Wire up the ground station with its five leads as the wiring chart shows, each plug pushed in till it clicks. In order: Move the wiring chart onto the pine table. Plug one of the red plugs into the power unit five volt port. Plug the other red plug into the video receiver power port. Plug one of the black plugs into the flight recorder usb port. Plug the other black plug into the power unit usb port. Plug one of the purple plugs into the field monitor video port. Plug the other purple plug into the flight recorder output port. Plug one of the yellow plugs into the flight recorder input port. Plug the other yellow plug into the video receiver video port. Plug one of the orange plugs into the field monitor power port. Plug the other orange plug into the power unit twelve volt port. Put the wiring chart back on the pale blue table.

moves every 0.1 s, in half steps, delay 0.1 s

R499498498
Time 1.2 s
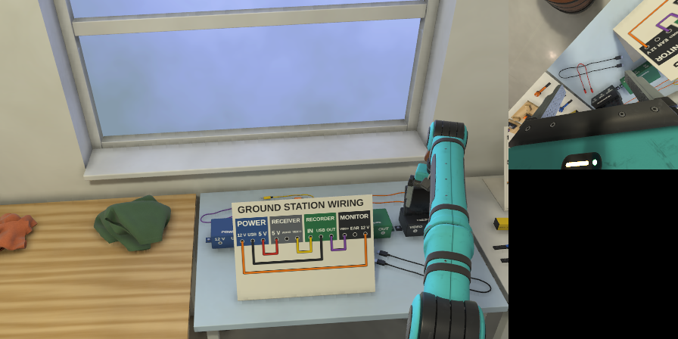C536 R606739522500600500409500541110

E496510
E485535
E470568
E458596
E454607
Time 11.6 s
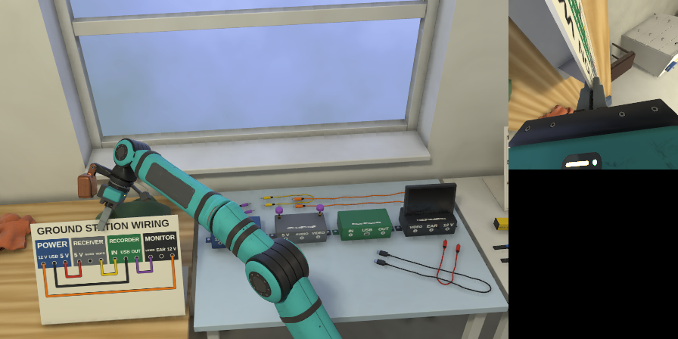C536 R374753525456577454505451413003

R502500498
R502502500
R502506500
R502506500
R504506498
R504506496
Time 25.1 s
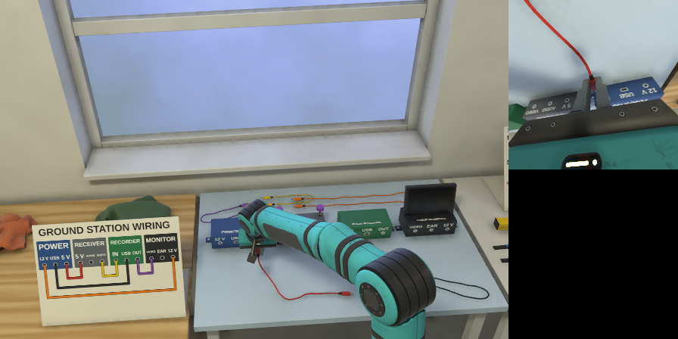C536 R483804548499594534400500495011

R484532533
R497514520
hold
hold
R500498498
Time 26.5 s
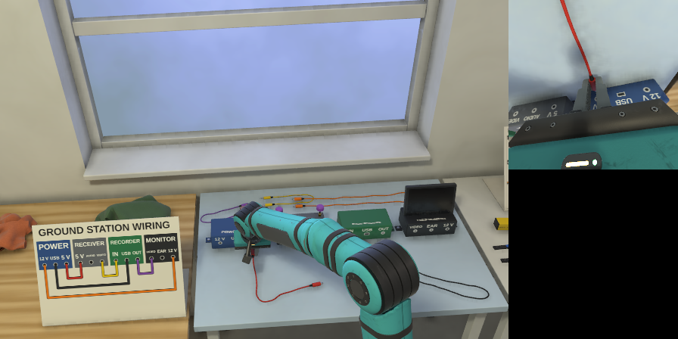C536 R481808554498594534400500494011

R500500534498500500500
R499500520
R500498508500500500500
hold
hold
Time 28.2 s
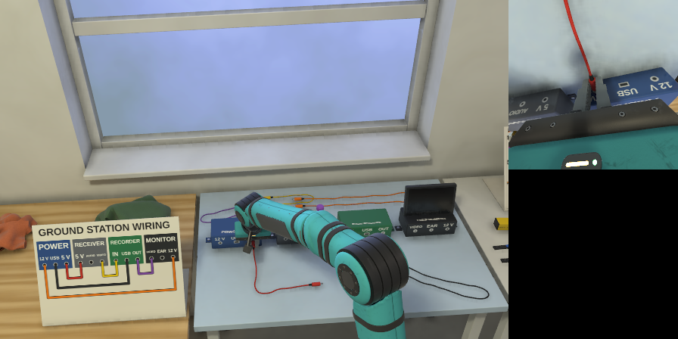C536 R481809562498595532400500494011

hold
R500496502
R500496496
R502496494
hold
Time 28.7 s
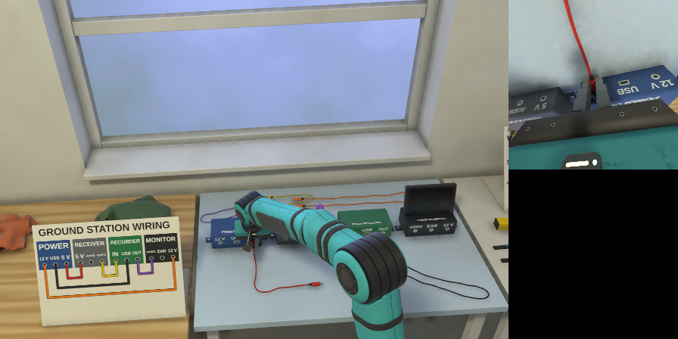C536 R481809564498595532400500494011

hold
R500496498500500500500
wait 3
R500496498500500500514
hold
hold
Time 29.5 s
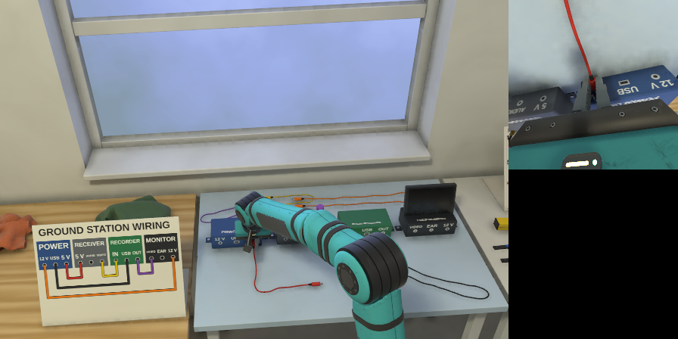C536 R481809564498595532400500494022

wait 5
R502496496
hold
hold
hold
R502476494
R509456489500506500504
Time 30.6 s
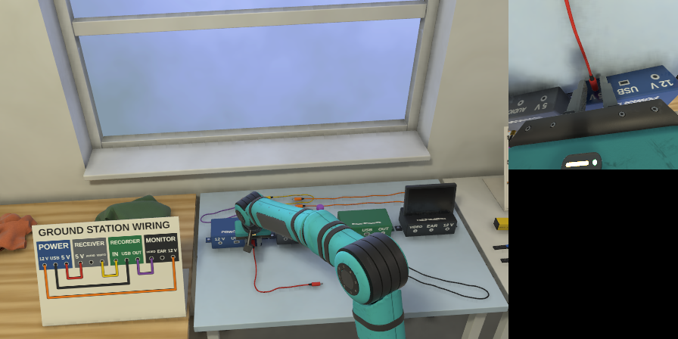C536 R481809563498595532400500494025

R528448470500526500500
R551460453500550500500
R569474439500568500497
R580482434502578500500
R585488432502584498500
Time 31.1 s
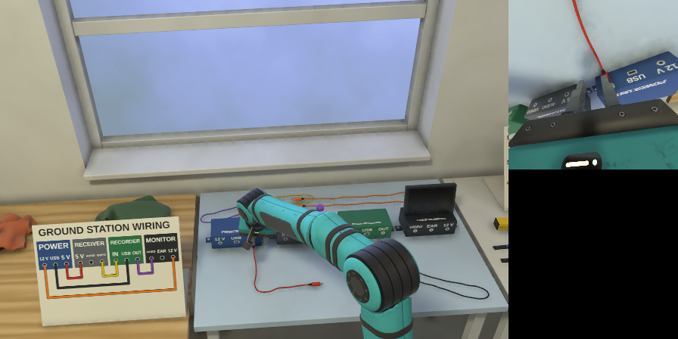C536 R490801555507595532403499523026

R588490431501586498500
R586490433499586498500
R585492433499584498500
R585492430499584498500
R586496427500584497500
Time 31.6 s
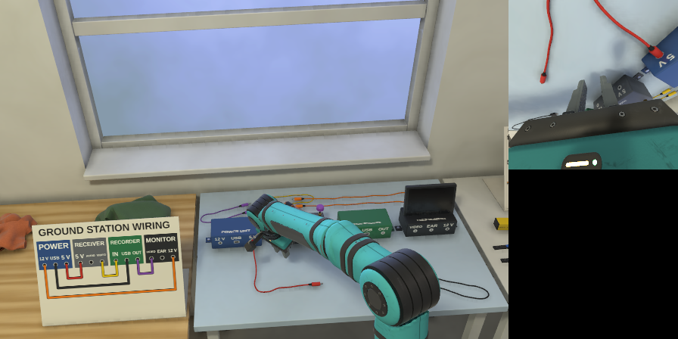C536 R509799541525594522436499577026

R583494424500584497500
R579494427499582497500
R569500435498570499500
R557510448498554500500
R537524467498534498500
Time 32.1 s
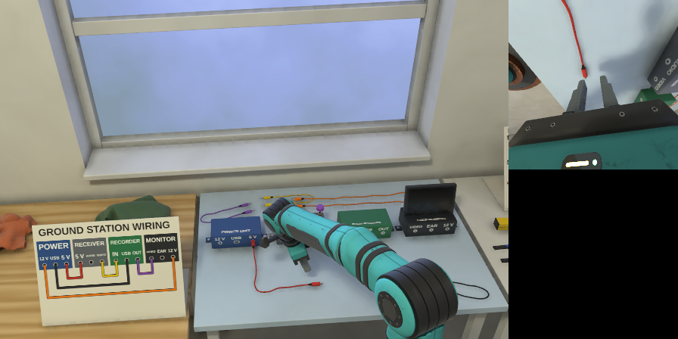C536 R526799526533594504490499600026

R519528485
R506522494
hold
hold
hold
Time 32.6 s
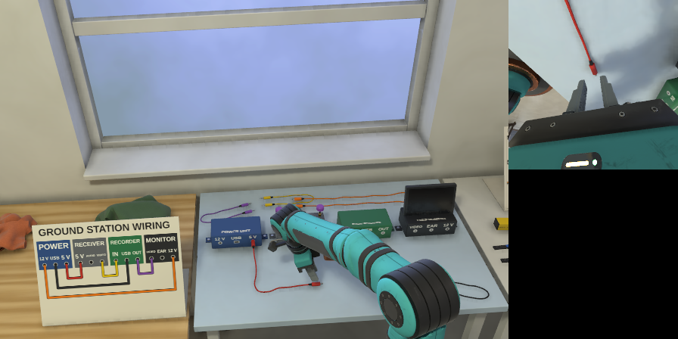C536 R529803523534594500501500600026

R504514498500496502495
R506530498500492502500
R508544500500490500500
R506546500500490500500
R504540502
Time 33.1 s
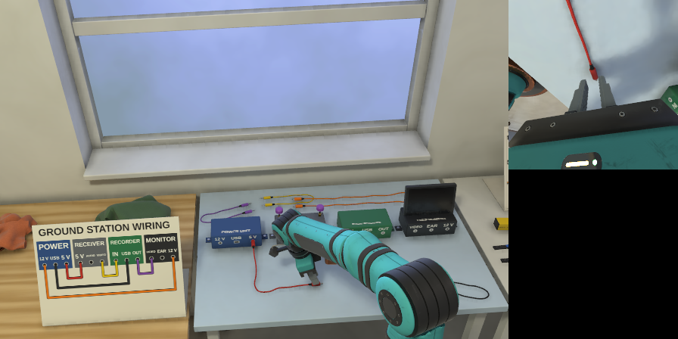C536 R530810524534594502496500600021

R502528500500496500500
R500514500
R500504498
hold
R502498498502500500479
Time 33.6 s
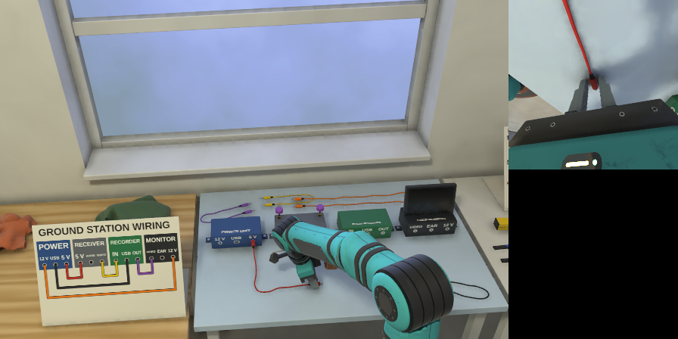C536 R530814524534594502494500600021

hold
hold
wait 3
R500478502500498500500
R498460506500492500500
R491446517500470500500
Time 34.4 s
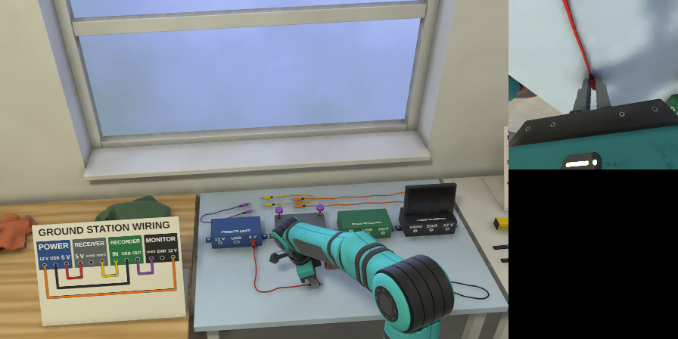C536 R530813524534594503493499600011

R484448529500448500500
R477454542500430500500
R473462547500424500500
R472472552502422501500
R470480554502420501500
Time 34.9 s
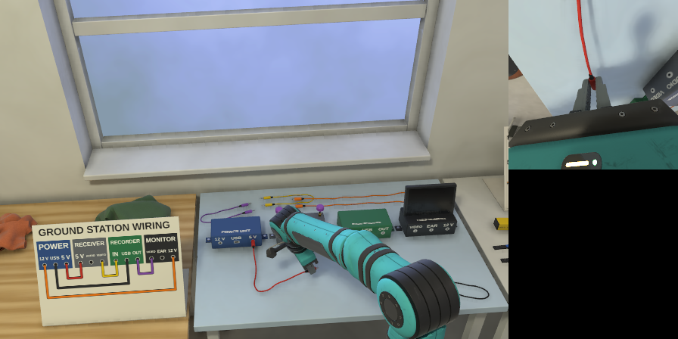C536 R526803532530594516452501588011

R465488556502420501500
R462492557502420501500
R459496556501420501500
R459502556501420502500
R461510552503422501500
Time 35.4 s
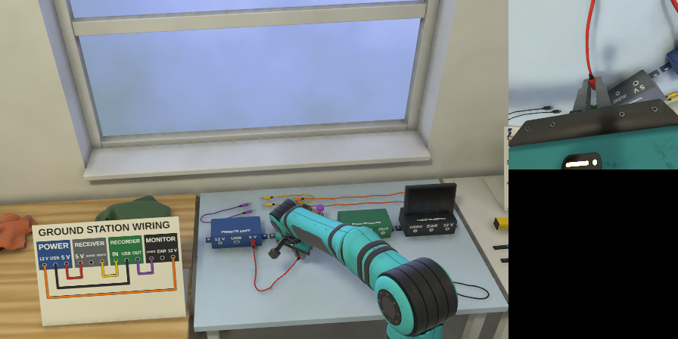C536 R518801545515594530410501544011

R463518550503426501500
R468524549502438501500
R474528551500452502500
R483526545500470502500
R492520536
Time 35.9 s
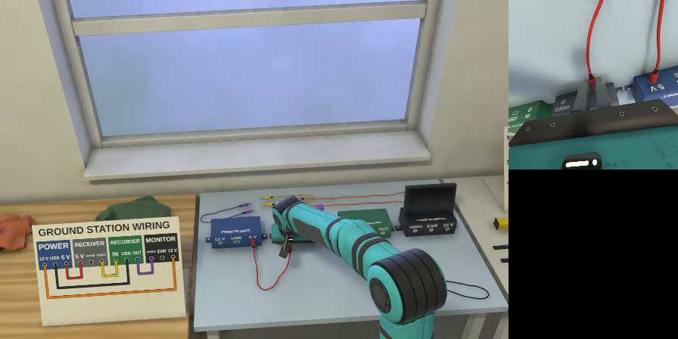C536 R510806557499594534400500497011

R497512518
hold
hold
hold
hold
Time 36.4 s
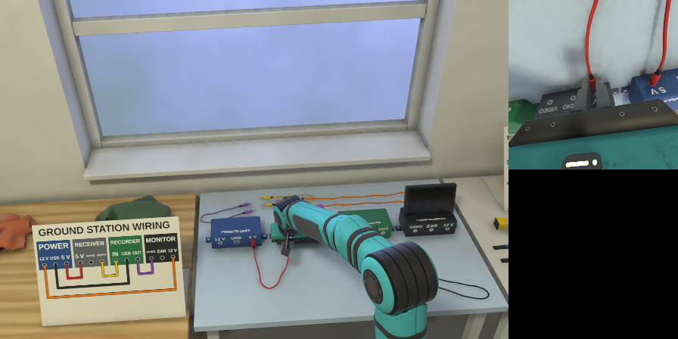C536 R510809560498594534400500494011

R500498502
R500498506
R499498510
R499498510
R499496510
R499496510
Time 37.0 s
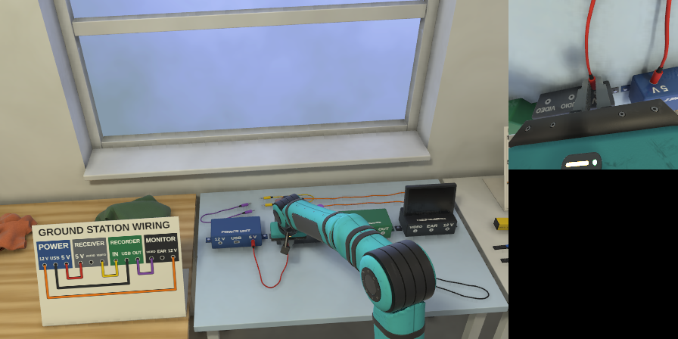C536 R509809562498594534400500494011

R501496512
R501496512
R501496510
R499496510
R499496512
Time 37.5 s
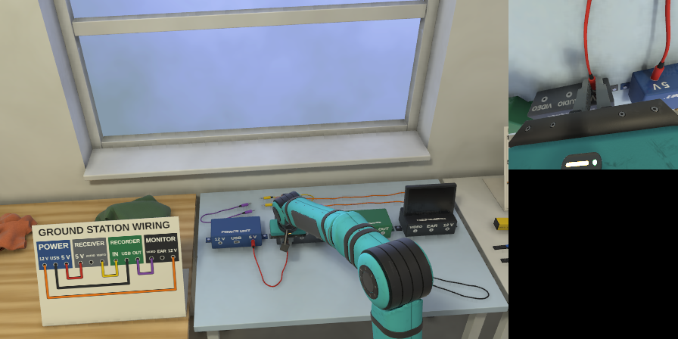C536 R509809564497594533400500493011

R499496514
R499496512
hold
R500496500
R500496496
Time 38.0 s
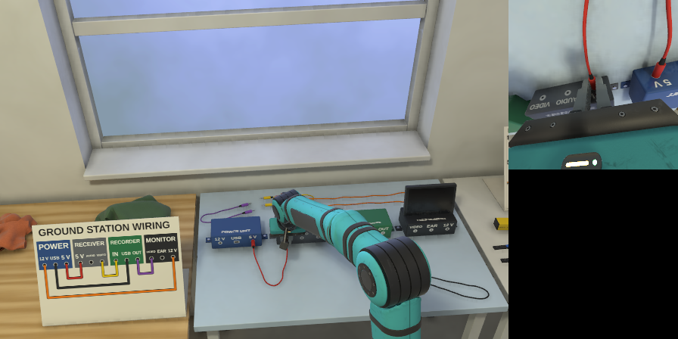C536 R509809566498594533400500494011

R502496494
hold
hold
R500496498
hold
hold
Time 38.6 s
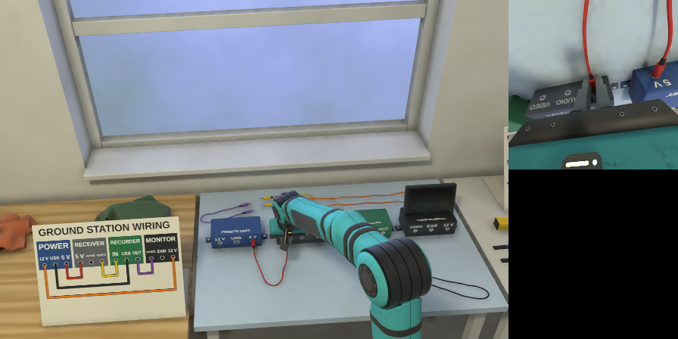C536 R509809566498594534400500494011

hold
R500496498502500500515
R500496498500500500514
hold
hold
hold
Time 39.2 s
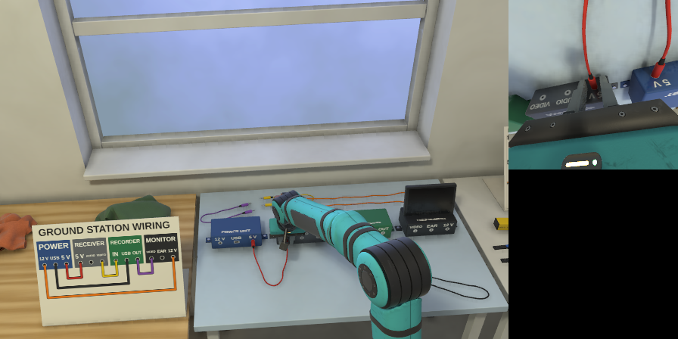C536 R509809566498594534400500494025

hold
R504480492
R511464489500498500506
R541454485500488500500
R575462485500478500500
R606474483500468500500
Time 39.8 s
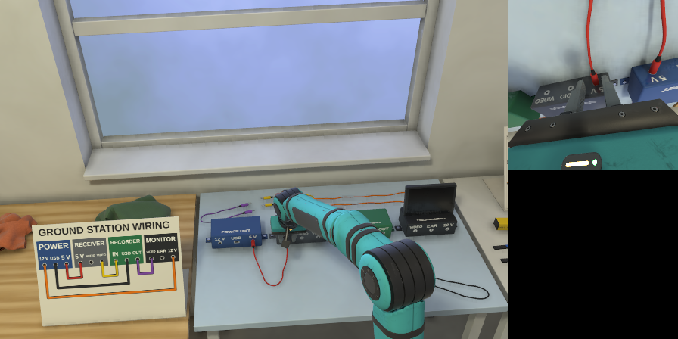C536 R512803564497594534400500490031

R617482482500466500500
R623486481500464500500
R623490483500464500500
R625492484500462500500
R626496485500462500500
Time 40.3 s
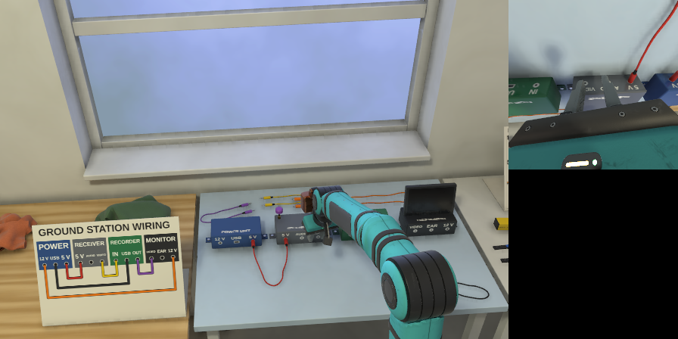C536 R538800561487594532407499464031

R626496483501464498500
R622494482501464498500
R619492480501464498500
R618494482500462500500
R619496482500464500500
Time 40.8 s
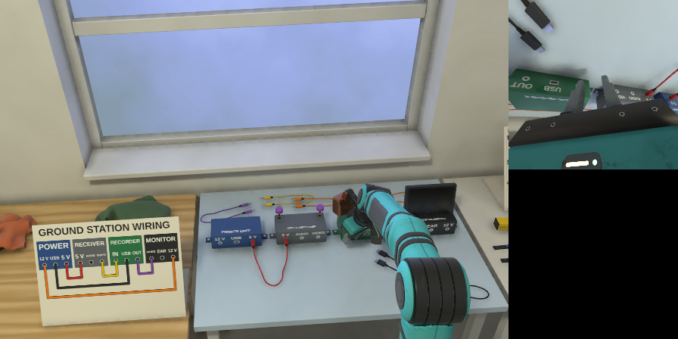C536 R565800557479594527420500439031

R618498482500466500500
R603504482501470499500
R581510485501476499500
R546520491499486499500
R520522496
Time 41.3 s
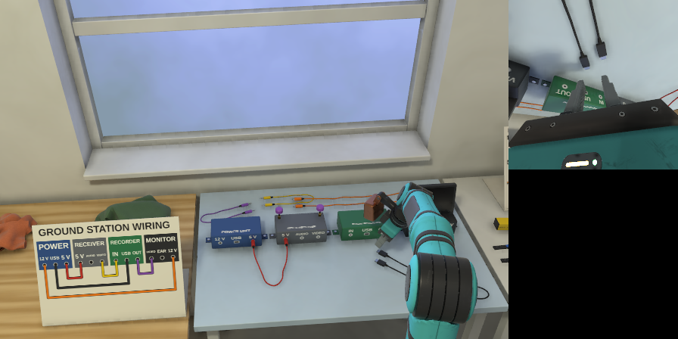C536 R587801554473594522437500423031

R506518498
hold
hold
hold
R497512502500502500495
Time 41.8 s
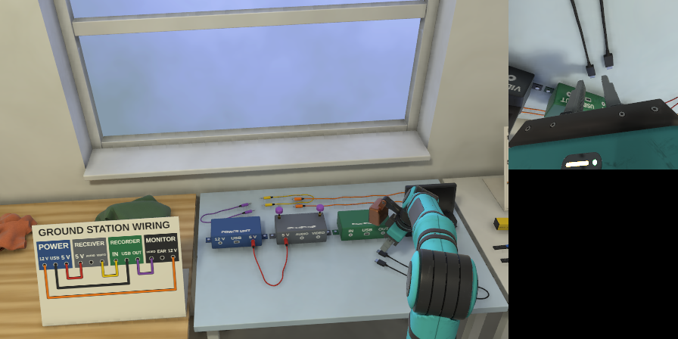C536 R589804554473594521438500422031

R497528505500504500500
R498542507500506500500
R501544504502506499500
R503538500
R500528497
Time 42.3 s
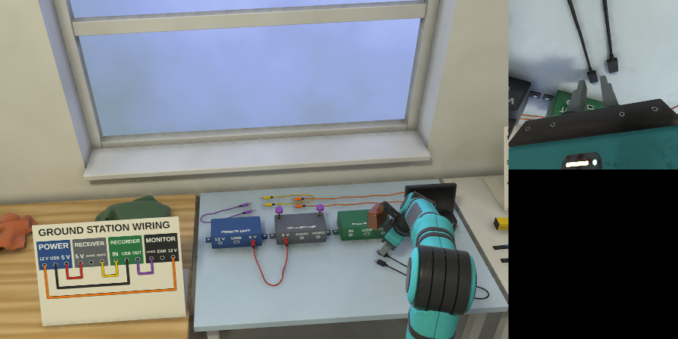C536 R589812555474594522435500424026

R500514497
hold
hold
R500498497500500500474
hold
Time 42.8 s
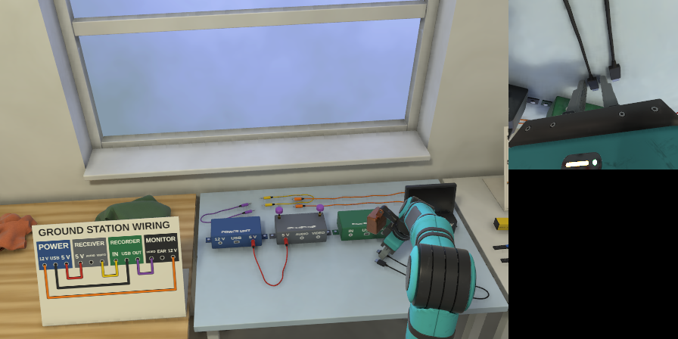C536 R589814555474594522435500424016

hold
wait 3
R500478500500502500500
R497458503500508500500
R490442503500528500500
R484440503500548500500
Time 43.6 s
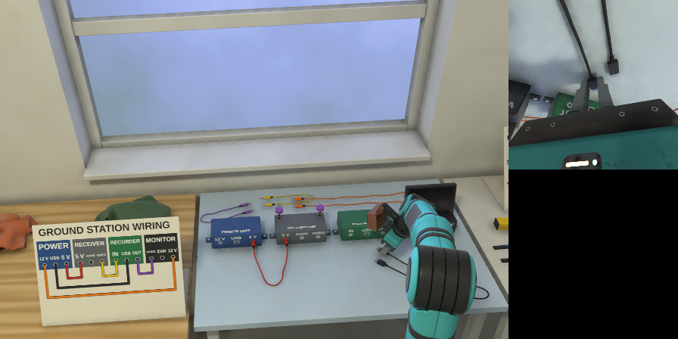C536 R588809555476594523431500428016

R476448507501566501500
R468458509502572501500
R465482512502576501500
R461502513500572500500
R466522519500560500500
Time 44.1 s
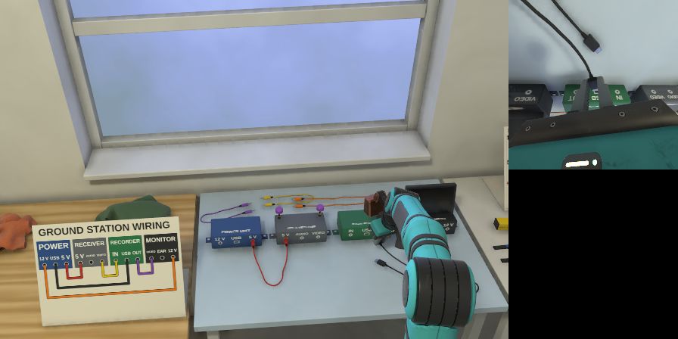C536 R582802558490594533404499473016

R474530526500546500500
R485528528500526500500
R491518523502512500500
R497508514
hold
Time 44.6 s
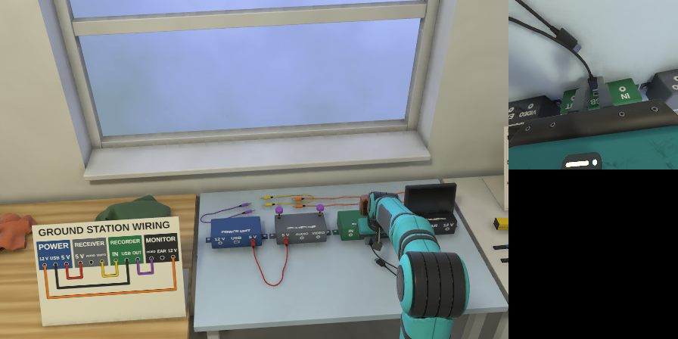C536 R578808563497594534400500494016

hold
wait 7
R502498502
R502498506
R501500510
R501500512
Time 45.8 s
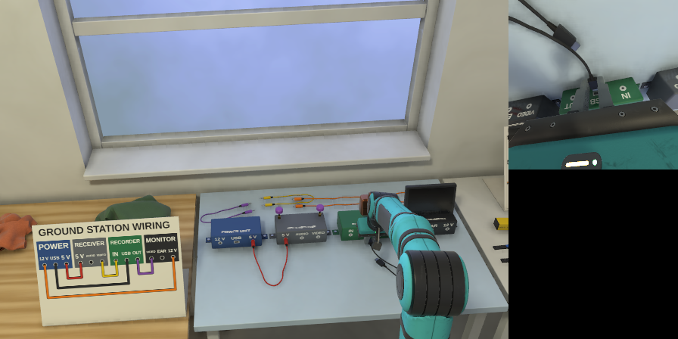C536 R578808564497594534400499494016

R499500512
R499498512
R499498512
R499498512
R499498512
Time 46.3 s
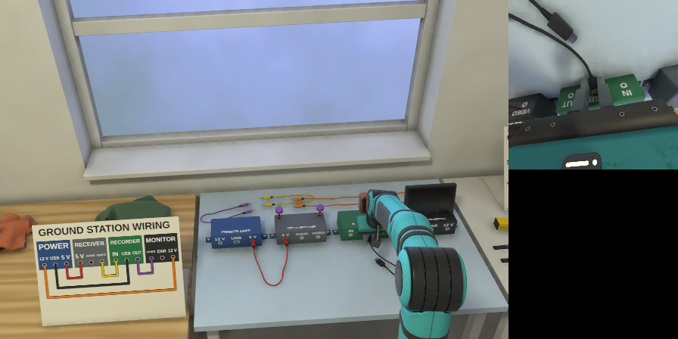C536 R578808567497594534400500494016

R499498512
R499498514
R499500514
R499500512
hold
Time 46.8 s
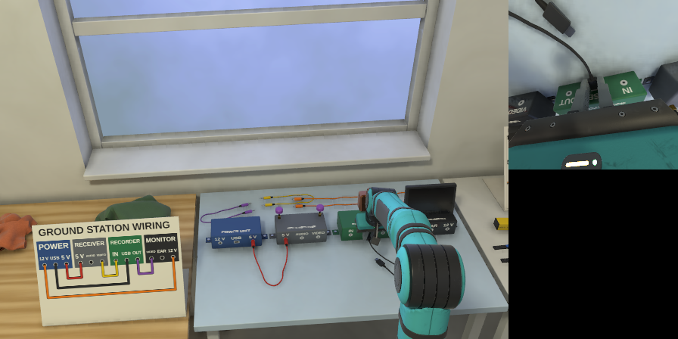C536 R578808569497594533400499494016

R500500504
R500500500
R500500498
hold
hold
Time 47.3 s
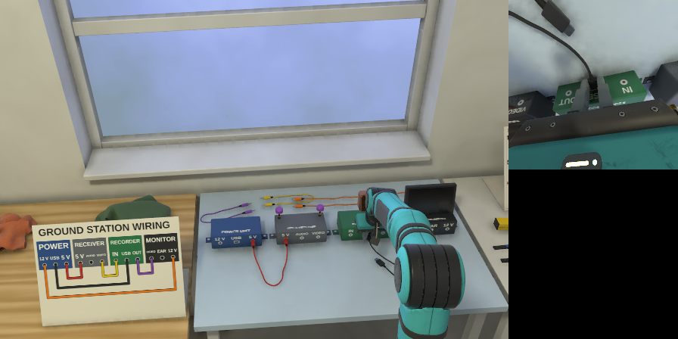C536 R578808569497594534400499494016

R500496498
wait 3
R500496498500500500515
R500496498500500500514
hold
R500498498
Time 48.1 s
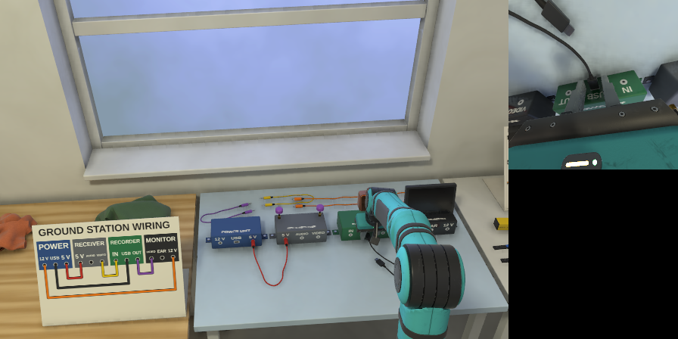C536 R577808569497594534400500494030

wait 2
R502480492500498500500
R505464482500494500504
R515454453500474500500
R526458424500450500500
R531468403500434500497
R531476398502428500500
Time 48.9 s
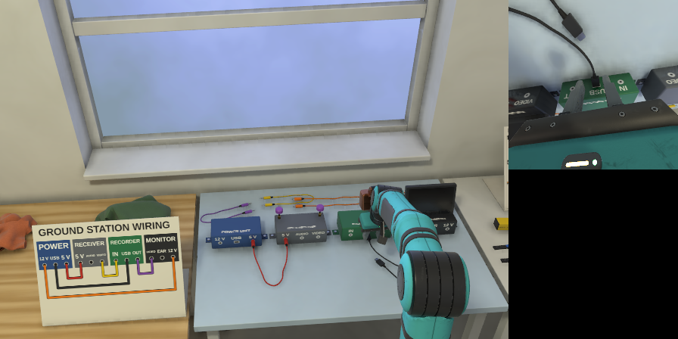C536 R580802560491594533403500475034

R526492410500434500500
R522504426500446500507
R512516454498466499500
R506522477
R502518491
